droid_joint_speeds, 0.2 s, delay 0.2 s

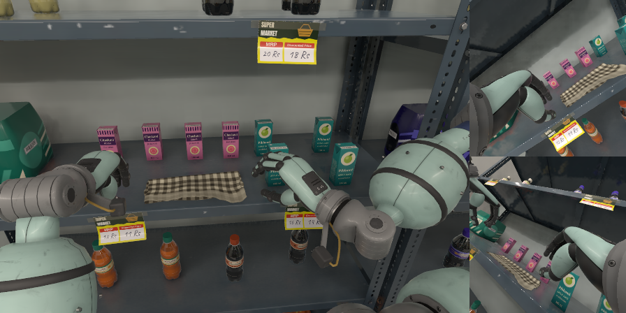R joints 122 -15 -96 114 -162 91 -66, 371 291 906, 71 48 -52, 43 29 86, 27, tips 15 26 124, 21 68 125, 4 68 125, -13 68 122. L joints -32 67 85 112 92 -76 -4, 374 568 904, 48 -3 -88, -87 7 -48, 23, tips 15 -28 125, 21 -66 125, 4 -66 125, -12 -67 122. Torso joints 80. Camera -114 397 1231, 88 -9 -48, -10 -99 0

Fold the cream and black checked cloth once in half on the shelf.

[0.00, 0.00, 0.00, 0.00, 0.00, 0.01, 0.00, 0.58, 0.000, 0.000, 0.000, 0.000, 0.000, 0.000, 0.000, 0.000, 0.000, 0.000, 0.000, 0.000, 0.00, 0.01, 0.01, 0.00, 0.01, -0.01, 0.01, 0.58, 0.000, 0.000, 0.000, 0.000, 0.000, 0.000, 0.000, 0.000, 0.000, 0.000, 0.000, 0.000, 0.000]
